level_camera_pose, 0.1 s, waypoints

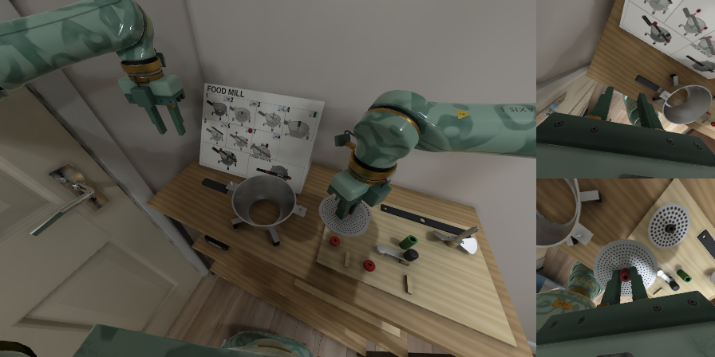R 173 340 222, 1 100 -1, 88 0 47, 17. L -247 246 406, 1 100 0, 99 -1 -14, 42. Base. Camera 492, 0 73 69, 100 0 0
R543585305501600499588500547017 L438561351501600500599499486042 B500500500

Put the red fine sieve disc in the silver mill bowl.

R520584315500600500588500547000 L438561351500600500599500486042
